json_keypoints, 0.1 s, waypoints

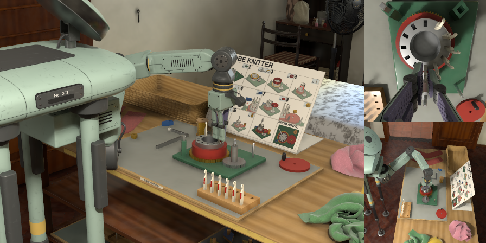R 652 -91 114, -1 0 -100, 100 0 -1, 8. Base. Camera -648 -1124 763, 69 64 -34, 68 -73 1
{"arm": {"points": [652.6, -90.9, 233.8, 637.9, -91.2, 113.9, 665.9, -91.2, 113.7]}, "base": [0.0, 0.0, 0.000]}

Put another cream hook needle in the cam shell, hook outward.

{"arm": {"points": [652.3, -91.7, 235.1, 637.2, -91.0, 115.1, 667.0, -91.2, 115.1]}, "base": [0.7, -0.2, 0.000]}
